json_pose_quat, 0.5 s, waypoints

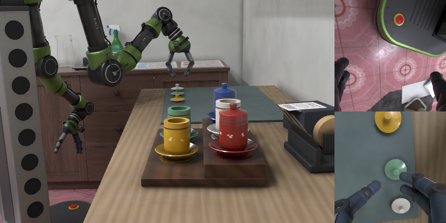R 499 -247 884, -1 -1 -100, -70 71 0, 30, tips 0 -24 146, 12 23 146, -12 23 147. L 218 279 484, -28 -11 -95, -93 -23 30, 126, tips 0 75 145, 12 -74 147, -12 -74 147. Base. Camera -596 -1468 1114, 62 75 -23, 76 -65 -3
{"right": {"position": [0.499, -0.247, 0.884], "rotation": [0.004, 0.381, -0.925, 0.003], "gripper": 0.030, "thumb": [0.000, -0.024, 0.146], "index": [0.012, 0.023, 0.146], "middle": [-0.012, 0.023, 0.147]}, "left": {"position": [0.218, 0.279, 0.484], "rotation": [0.130, 0.781, -0.605, -0.080], "gripper": 0.126, "thumb": [0.000, 0.075, 0.145], "index": [0.012, -0.074, 0.147], "middle": [-0.012, -0.074, 0.147]}, "base": [0.000, 0.000, 0.000]}

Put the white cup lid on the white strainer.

{"right": {"position": [0.573, -0.144, 0.867], "rotation": [0.000, 0.485, -0.874, 0.001]}}
